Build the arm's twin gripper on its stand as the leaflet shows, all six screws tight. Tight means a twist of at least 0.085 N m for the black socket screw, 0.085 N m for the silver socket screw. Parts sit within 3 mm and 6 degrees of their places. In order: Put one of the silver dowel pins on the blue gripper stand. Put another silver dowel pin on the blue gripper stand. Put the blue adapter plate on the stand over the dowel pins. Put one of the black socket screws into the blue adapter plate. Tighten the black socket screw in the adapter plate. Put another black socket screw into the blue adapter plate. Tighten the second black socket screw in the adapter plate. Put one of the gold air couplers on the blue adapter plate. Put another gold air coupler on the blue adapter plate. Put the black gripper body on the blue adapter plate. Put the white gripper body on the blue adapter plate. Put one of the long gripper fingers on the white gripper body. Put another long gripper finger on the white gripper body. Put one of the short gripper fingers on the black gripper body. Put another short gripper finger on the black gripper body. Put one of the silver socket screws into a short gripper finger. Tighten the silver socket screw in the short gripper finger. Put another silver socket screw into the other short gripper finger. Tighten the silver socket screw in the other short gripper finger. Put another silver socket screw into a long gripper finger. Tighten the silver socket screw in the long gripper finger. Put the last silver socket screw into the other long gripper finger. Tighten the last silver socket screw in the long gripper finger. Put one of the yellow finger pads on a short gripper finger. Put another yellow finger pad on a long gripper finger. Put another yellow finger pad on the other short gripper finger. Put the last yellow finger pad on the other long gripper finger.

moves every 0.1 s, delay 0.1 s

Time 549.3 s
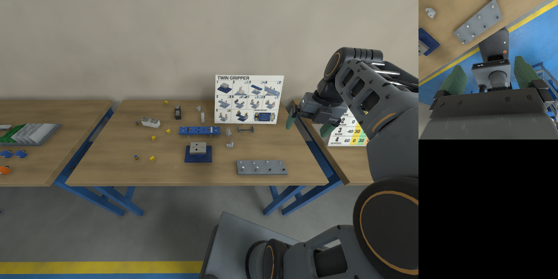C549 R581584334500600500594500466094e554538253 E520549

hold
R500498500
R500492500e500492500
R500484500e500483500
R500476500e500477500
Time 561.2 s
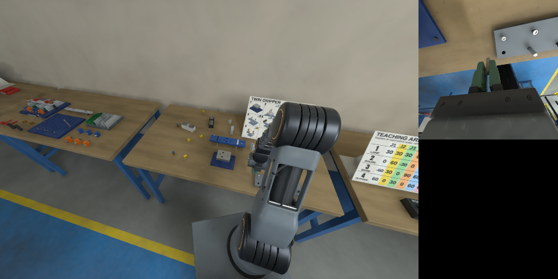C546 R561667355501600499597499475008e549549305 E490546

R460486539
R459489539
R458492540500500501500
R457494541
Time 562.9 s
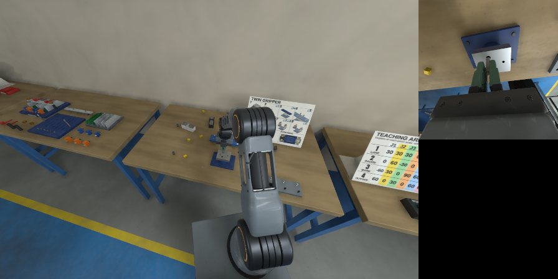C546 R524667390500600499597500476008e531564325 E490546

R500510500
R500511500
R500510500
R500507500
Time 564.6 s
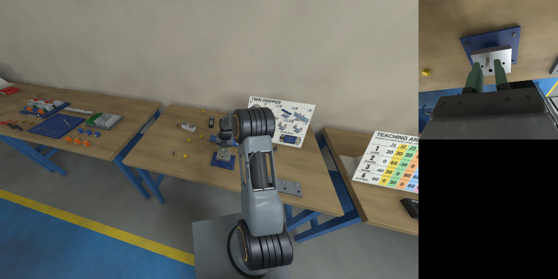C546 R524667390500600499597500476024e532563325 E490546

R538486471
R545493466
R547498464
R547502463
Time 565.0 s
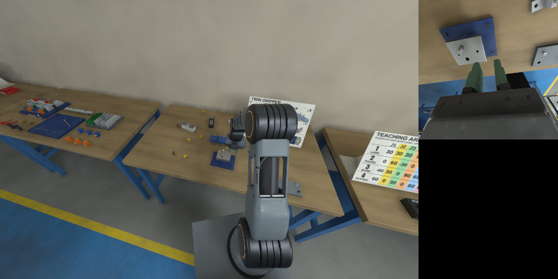C546 R539661379500600500597500476024e538554315 E490546

R547504464
R547507464
R546509465
R546511465
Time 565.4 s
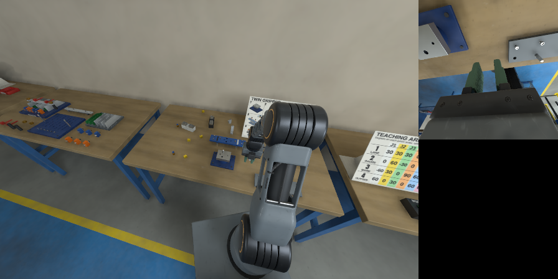C546 R559662364499600500597500476024e546550307 E490546

R546513465
R546517466
R544522467
R536526473
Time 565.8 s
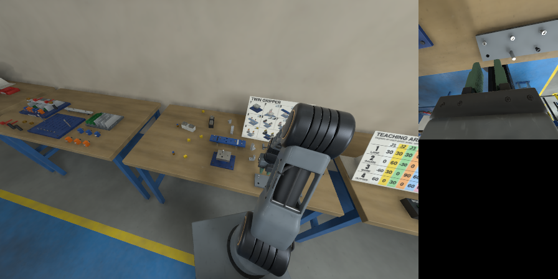C546 R578667349499600500597501476024e555549304 E490546

R525528482
R513527491
R505525496
R501518499
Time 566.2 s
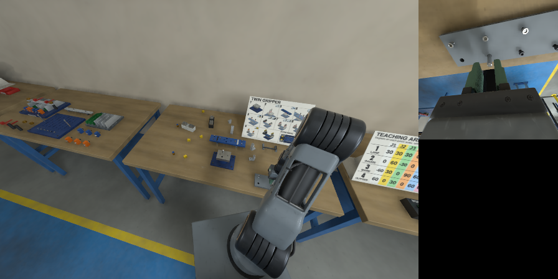C546 R589678341499600499597501476024e565554307 E490546

hold
hold
hold
hold
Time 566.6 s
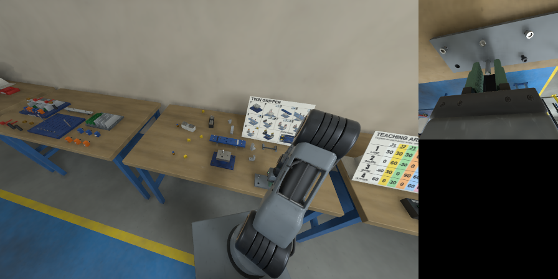C546 R589683340500600499597500476024e567557310 E490546

R500500500501500500476
hold
hold
hold
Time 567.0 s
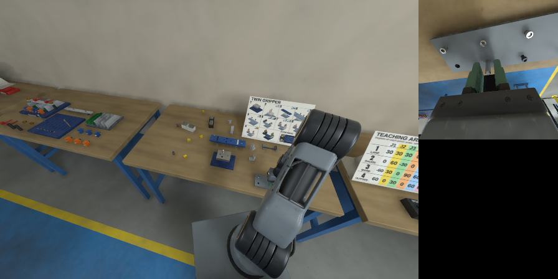C546 R589683340500600500597500476019e567557309 E490546

hold
hold
R500498500
R500488500
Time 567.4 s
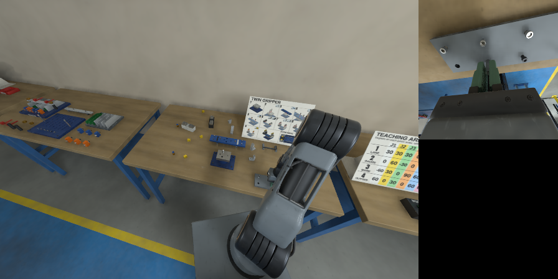C546 R589683340500600500597500476008e567557309 E490546

R498477501
R490470506
R479469513
R467472521
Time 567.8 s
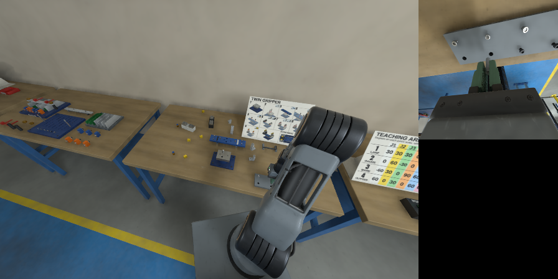C546 R586673342500600500597500476008e562552305 E490546

R459476526
R455481528
R453484529
R450486530
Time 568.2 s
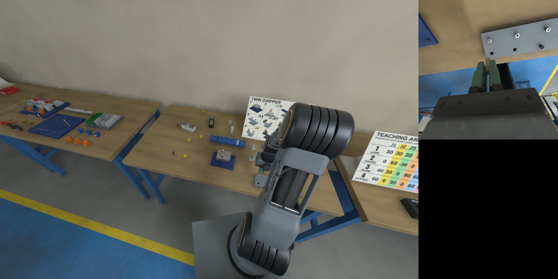C546 R569664353500600500597500476008e552548302 E490546

R451489531
R451491531499500501500
R451494531
R449496532
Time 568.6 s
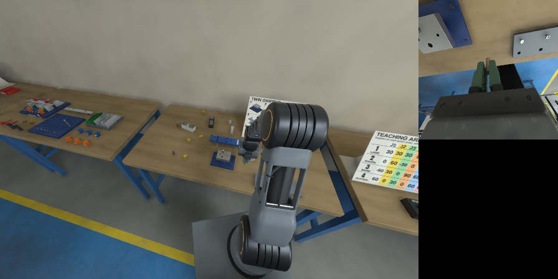C546 R549659365500600499597499476008e543548306 E490546

R450500531
R452505530
R456511528
R468517520
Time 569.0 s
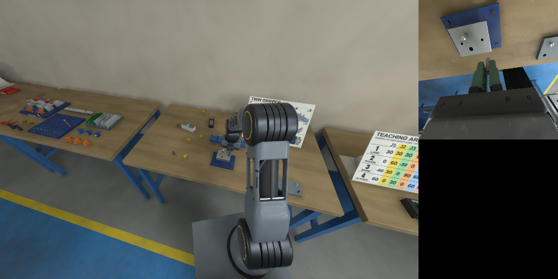C546 R528659378500600499597499476008e535553313 E490546

R483519511
R494513505
hold
R500501500
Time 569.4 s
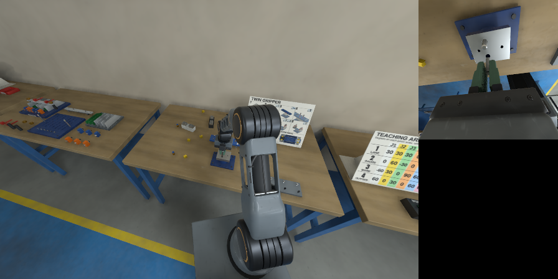C546 R522665382500600499597500476008e530558320 E490546

hold
R501501500
R500503500500499500500
R500505500501499500500
R499507500
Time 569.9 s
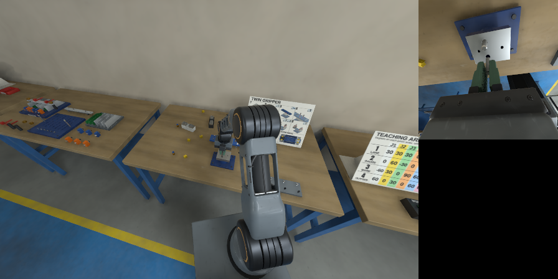C546 R522666382500600499597500476008e530559320 E490546

R500507500
R500508500
R500510500
R500512500
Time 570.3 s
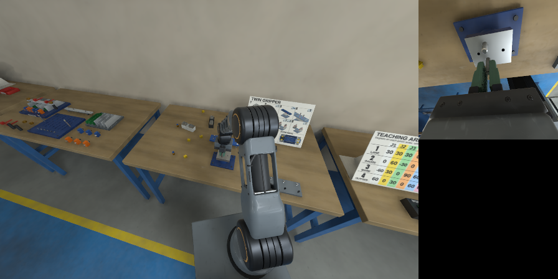C546 R522669382500600500597500477008e530560321 E490546

R500511500
R500506500
R500502500
hold
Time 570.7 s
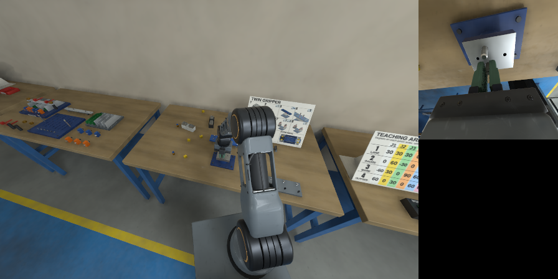C546 R522673382500600500597500477008e530562324 E490546

hold
R500502500500500500540
R500502500500500500540
R500502500500500500540
R500502500500500500540
R500502500500500500540
R500500499500500500540
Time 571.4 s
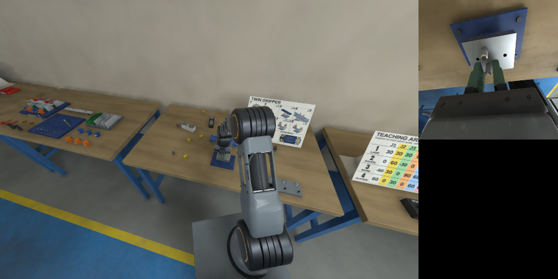C546 R522673382500600500597500477024e530562323 E490546

R500499499500500500540
R500499500500500500540
R500500501500500500535
hold
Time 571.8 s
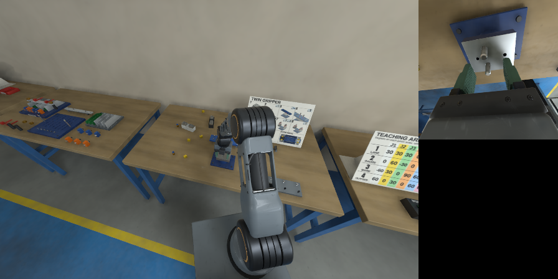C546 R522673382500600500597500477060e530562323 E490546

R500500500
hold
hold
hold
R500495500
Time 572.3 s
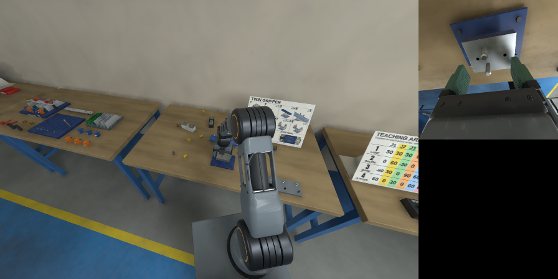C546 R522673382500600500597500477081e530562324 E490546

R500485500
R499479503500506500500
R498480509500518500500
R496485515499531500500
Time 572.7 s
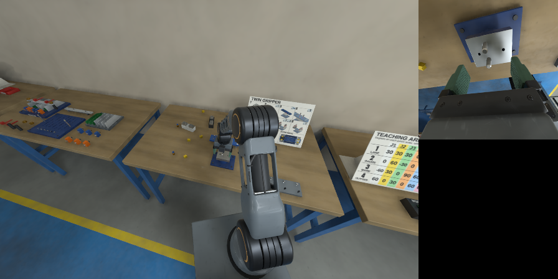C546 R521667383500600500596500471081e530560321 E490546

R495488518499539500500
R495490519500544500500
R495491519500546500500
R495492520500545500500
